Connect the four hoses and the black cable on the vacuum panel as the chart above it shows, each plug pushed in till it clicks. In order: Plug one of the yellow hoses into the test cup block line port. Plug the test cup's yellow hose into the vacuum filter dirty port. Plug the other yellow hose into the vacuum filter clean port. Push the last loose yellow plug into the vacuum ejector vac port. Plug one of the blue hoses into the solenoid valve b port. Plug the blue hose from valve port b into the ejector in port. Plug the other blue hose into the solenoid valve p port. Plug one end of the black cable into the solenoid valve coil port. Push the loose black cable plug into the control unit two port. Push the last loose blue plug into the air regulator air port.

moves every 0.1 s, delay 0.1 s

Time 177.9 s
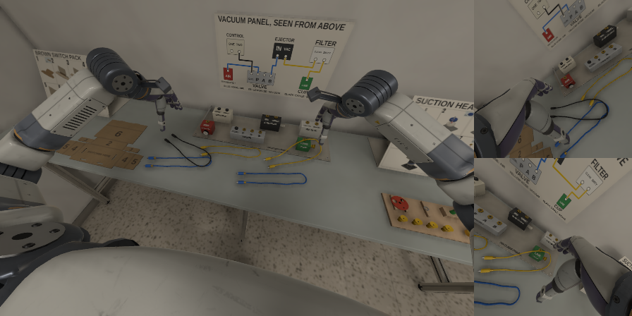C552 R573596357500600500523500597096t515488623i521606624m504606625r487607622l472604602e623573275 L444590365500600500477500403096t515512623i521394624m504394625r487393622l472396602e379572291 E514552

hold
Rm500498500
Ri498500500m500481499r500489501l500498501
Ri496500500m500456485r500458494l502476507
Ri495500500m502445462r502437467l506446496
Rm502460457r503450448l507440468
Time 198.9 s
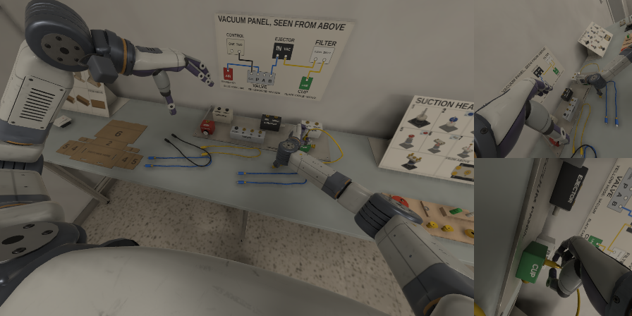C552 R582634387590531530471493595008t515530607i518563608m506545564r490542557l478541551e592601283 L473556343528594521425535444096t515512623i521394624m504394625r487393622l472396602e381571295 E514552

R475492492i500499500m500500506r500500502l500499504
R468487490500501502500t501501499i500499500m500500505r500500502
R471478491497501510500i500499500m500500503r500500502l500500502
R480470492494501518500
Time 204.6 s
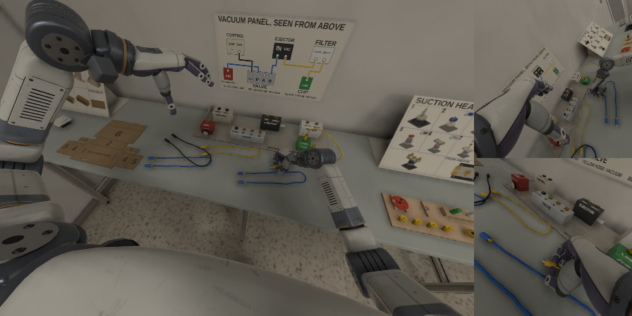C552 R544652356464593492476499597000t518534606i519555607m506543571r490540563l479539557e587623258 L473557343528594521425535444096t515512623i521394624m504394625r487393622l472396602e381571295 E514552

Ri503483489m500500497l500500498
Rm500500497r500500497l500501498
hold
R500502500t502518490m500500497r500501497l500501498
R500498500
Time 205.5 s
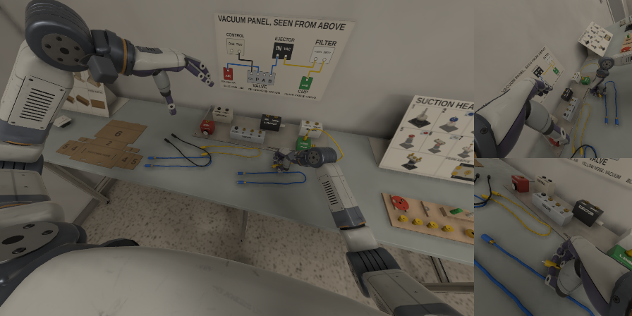C552 R544650355464593491476500597000t518534606i519555608m506544564r490541557l478541552e587622258 L473557343528594521425534444096t515512623i521394624m504394625r487393622l472396602e381571295 E514552

R500482500m500501499r500501499
R500489500
R500496500i499491495r500501500
hold
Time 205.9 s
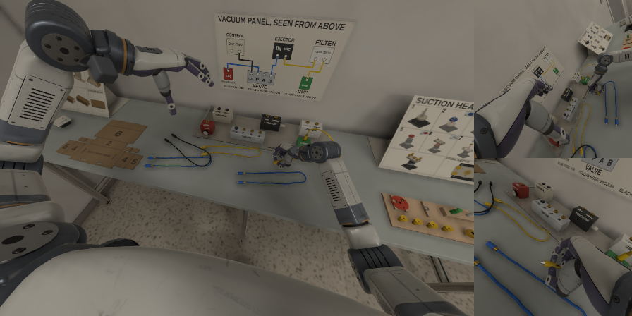C552 R544643355464593492476500597001t518534606i521556608m506545562r490543556l478542551e588621260 L473557343528594521425535444096t515512623i521394624m504394625r487393622l472396602e381571295 E514552

hold
hold
hold
hold
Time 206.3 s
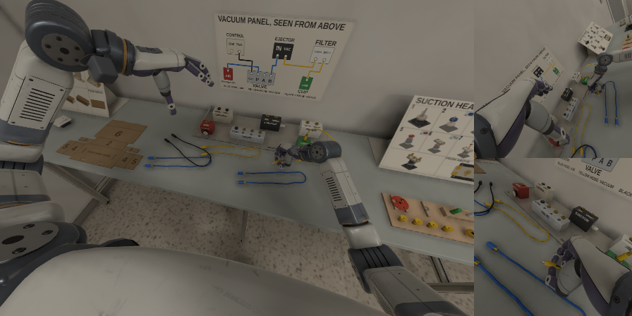C552 R544643355464593491476500597001t518534606i519556608m506545562r490543556l478542551e588621260 L473557343528594521425535444096t515512623i521394624m504394625r487393622l472396602e381571295 E514552

R503489503502501494500t501510495i502489494
R506477507503501487500t501512494i502488493
R511468514505500481500t501513493i503487492
R516467519506500477500t502516491i502485490
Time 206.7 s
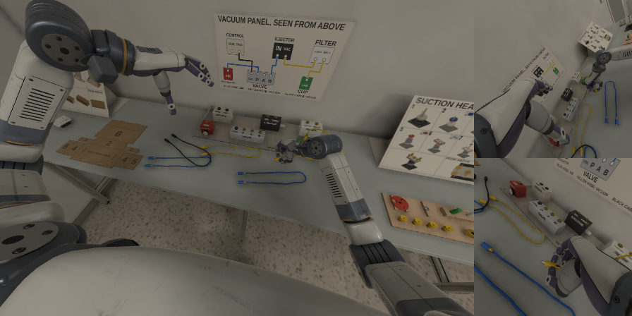C552 R546637357475597495477499597001t517534606i521555608m506545562r490543556l478542551e589619262 L473557343528594521425534444096t515512623i521394624m504394625r487393622l472396602e381571295 E514552

R521468524507500475500t502513493i500487492
R524472527507500474500t502512494i502488493
R527476529507500474500
R527480530507500475500t502513493i501487492
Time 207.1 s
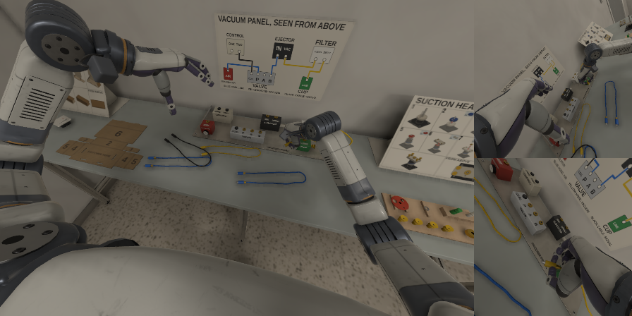C552 R557625368511599505476497597001t517534606i519555608m506545562r490543556l478542551e592610273 L473557343528594521425534444096t515512623i521394624m504394625r487393622l472396602e381571295 E514552

R529484531507500475500t503516491i503485490
R529487532507500475500t503518489i503483488
R530490532508500475500t503520487i503481486
R531493532508500475500t504522486i505479485
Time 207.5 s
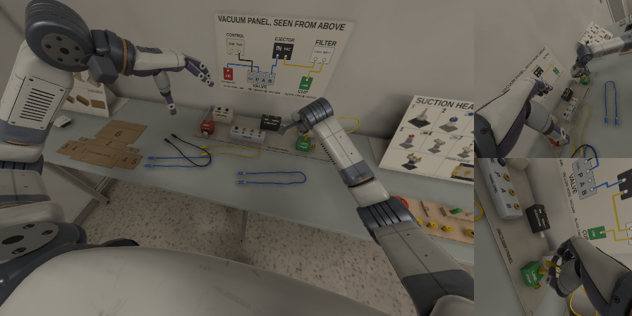C552 R570618382545588515475496597001t517534606i519555608m506545562r490543556l478542551e593601282 L473557343528594521425534444096t515512623i521394624m504394625r487393622l472396602e381571295 E514552

R532497532508500475500t504524484i506478483
R532500532508500475500i505478483
R533504532508500475500
R533509531509500475500t503524484
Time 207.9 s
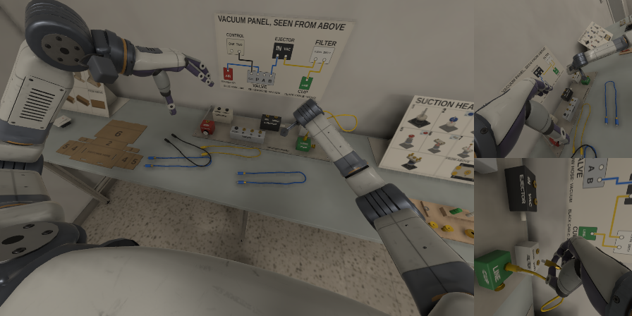C552 R584616396573565523474495596000t518535606i519555608m506545562r490543556l478542551e592595287 L473557343528594521425534444096t515512623i521394624m504394625r487393622l472396602e381571295 E514552

R534515530509500475500
R531520526508499477500
R525520519505499484500
R516519510
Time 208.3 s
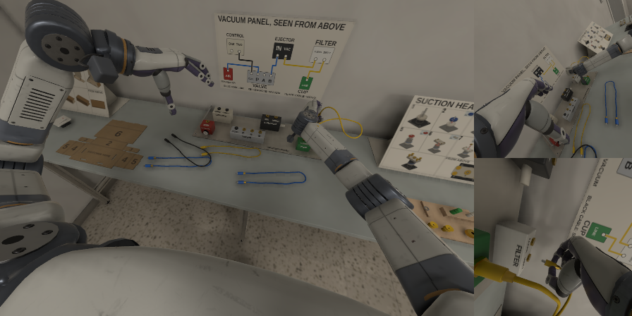C552 R598620408590534529472493596000t518535606i519555608m506545562r490543556l478542551e586593292 L473557343528594521425534444096t515512623i521394624m504394625r487393622l472396602e381571295 E514552

R507511504
R503505500t503522486i505479484
Rt502518489i504482487m500500499r500501499
Rt501514492i503486491r500501498l500501499
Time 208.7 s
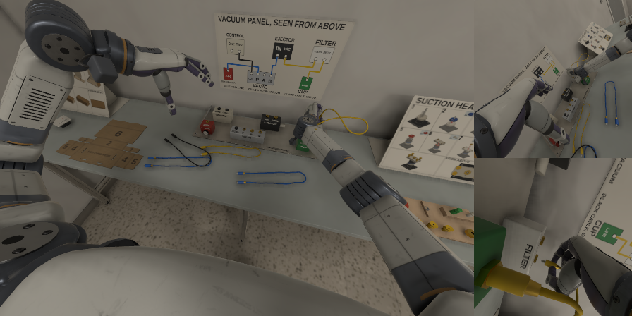C552 R601624410590532529472492596000t518535606i519555608m506545562r490543556l478542551e582592294 L473557343528594521425535444096t515512623i521394624m504394625r487393622l472396602e381571295 E514552

Rt501511494i503488493r500501499
hold
Rm500500501r500500501l500499501
R500500500
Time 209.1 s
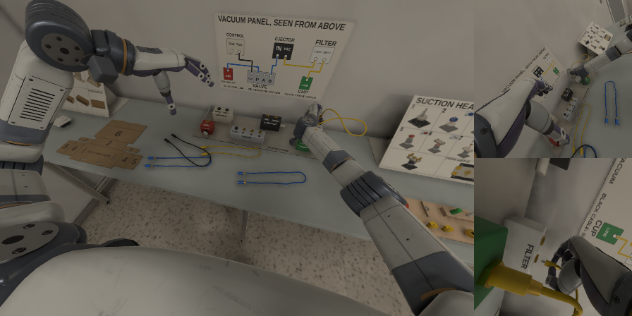C552 R601624409590532529472492596001t518534606i519555608m506545561r490544555l478543550e583592293 L473557343528594521425535444096t515512623i521394624m504394625r487393622l472396602e381571295 E514552

hold
hold
hold
hold
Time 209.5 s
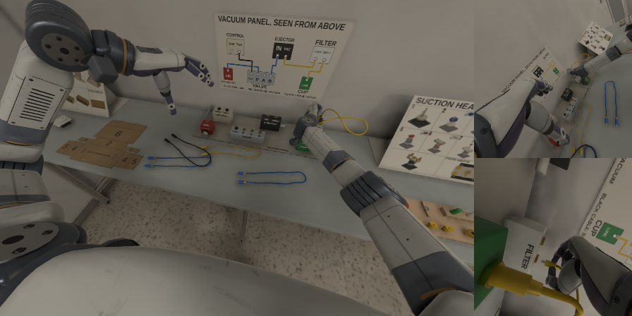C552 R601624410590532529472492596001t518534606i519555608m506545562r490544556l477542551e583592293 L473557343528594521425534444096t515512623i521394624m504394625r487393622l472396602e381571295 E514552

hold
hold
hold
hold
R500502501
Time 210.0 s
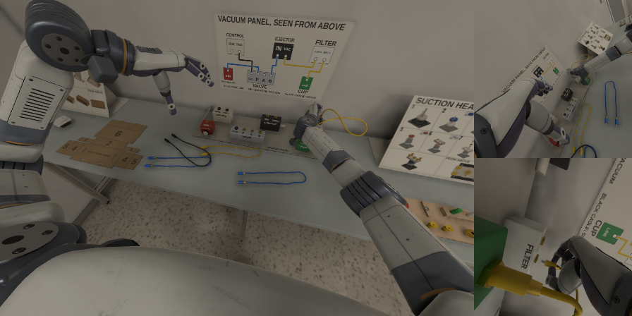C552 R601624410590532529472492596001t518534606i519555608m506545562r490544556l477542551e583592293 L473557343528594521425534444096t515512623i521394624m504394625r487393622l472396602e381571295 E514552

R500504501
R499505501
R499506501
R500507500
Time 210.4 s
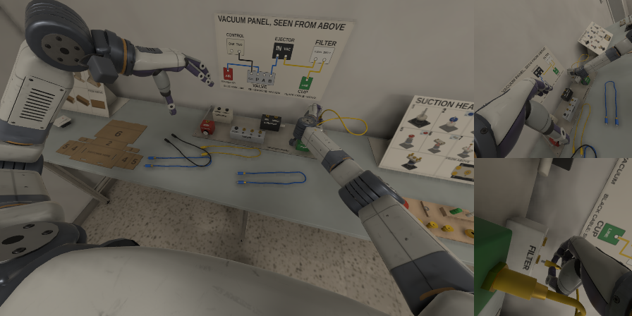C552 R601626410590532529472492596001t518534606i519555608m506545562r490544556l477542551e581592294 L473557343528594521425534444096t515512623i521394624m504394625r487393622l472396602e381571295 E514552

R500506500
R500507500t501513493i503487491l501500500
R501507500t502515492i504484490
R501507500499500500500t503518490i504482488
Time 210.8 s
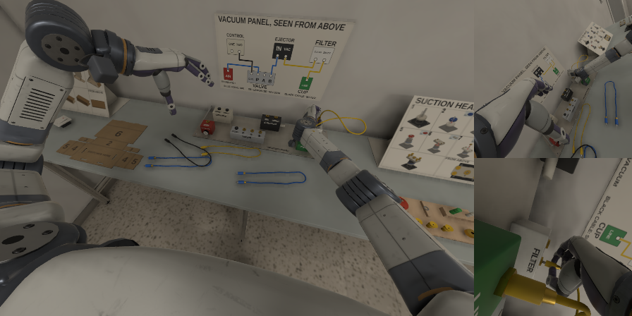C552 R601627410590532530471492596001t516534606i519555608m506545562r490544556l478542551e580592295 L473556343528594521425535444096t515512623i521394624m504394625r487393622l472396602e381571296 E514552

Rt503520488i504480486
Rt504522486i505479484
Rt505524484i506477481
Ri505477482
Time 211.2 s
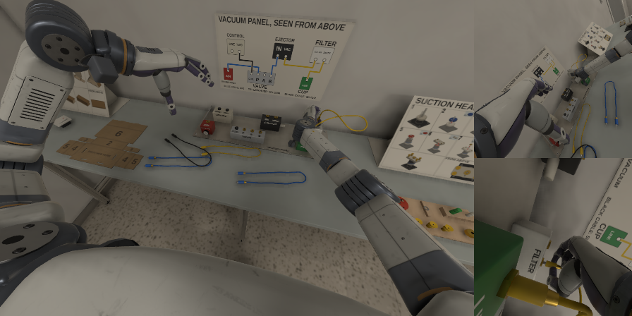C552 R601627410590532530471493596001t516535606i519555608m506545562r490544556l478542551e580592295 L473557343528594521425535444096t515512623i521394624m504394625r487393622l472396602e381571296 E514552

hold
hold
hold
R502505500500500501500
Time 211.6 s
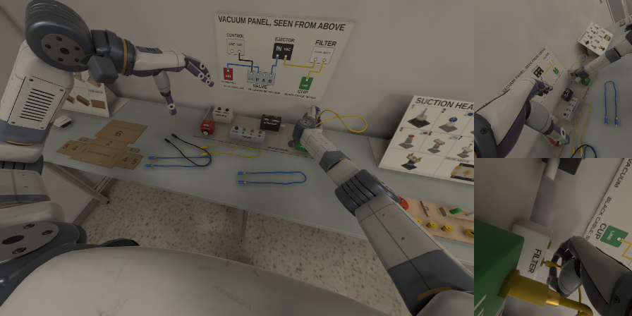C552 R601628410590532530471493596000t516535606i519556608m506545562r490544556l478542551e580592295 L473557343528594521425535444096t515512623i521394624m504394625r487393622l472396602e381571296 E514552

R502508499502500503500
R503511499503500506500
R503513499502500505500
R502513499
